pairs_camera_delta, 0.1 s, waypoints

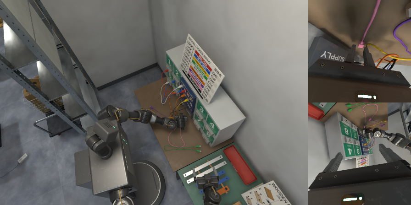R 303 411 1170, 2 -43 90, -99 8 6, 110. L 249 118 1767, 16 -21 96, -99 -6 15, 24. Base. Camera 1643, -10 -49 -86

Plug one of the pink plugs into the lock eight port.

R: position x=+1 y=+0 z=+0 | L: position x=-1 y=+0 z=+0 rotation rx=+0.1 ry=-0.1 rz=+0.2 | base forward=+0 left=+0 turn_left=+0.0
